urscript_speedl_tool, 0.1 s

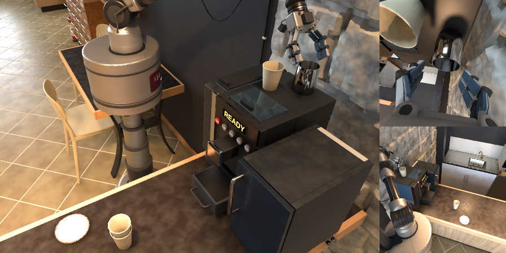R 410 478 963, 24 73 -64, 94 0 35, 93. Camera 1027, 0 63 78, 100 1 0

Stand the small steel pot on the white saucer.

speedl(in_tool([0.031, 0.013, 0.045, 0.00, 0.00, 0.00]), a=5)
rq_move(56)
